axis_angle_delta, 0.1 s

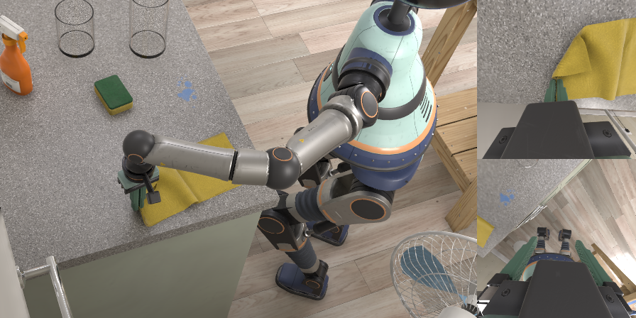R 383 -5 1155, 0 0 -100, 0 -100 0, 80. L 414 591 934, 0 0 -100, -58 -81 0, 2. Camera 61 1343 2359, 11 -56 -82, -91 -38 14

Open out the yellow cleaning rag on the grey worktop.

left position: 0.2 0.3 -0.6; rotation: -0.16 0.79 -0.59 0.4; gripper: 2.0
